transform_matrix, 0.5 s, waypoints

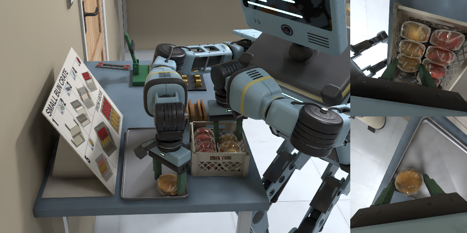R 604 -50 26, 0 0 -100, 9 -100 0, 75. L 362 -62 64, -7 6 -100, 76 -64 -9, 54. Base. Camera 1172 625 756, -57 -65 -51, -76 65 1
right matrix: 0.996 0.093 -0.002 0.604 0.093 -0.996 0.003 -0.050 -0.002 -0.003 -1.000 0.026; gripper: 0.075
left matrix: 0.647 0.759 -0.068 0.362 0.762 -0.645 0.056 -0.062 -0.002 -0.088 -0.996 0.064; gripper: 0.054
base: 0.000 0.000 0.000

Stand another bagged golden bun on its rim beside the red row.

right matrix: 0.996 0.093 -0.002 0.604 0.093 -0.996 0.003 -0.050 -0.002 -0.004 -1.000 0.026
left matrix: 0.648 0.759 -0.068 0.362 0.762 -0.645 0.056 -0.062 -0.002 -0.088 -0.996 0.064; gripper: 0.069
base: 0.000 0.000 -0.001
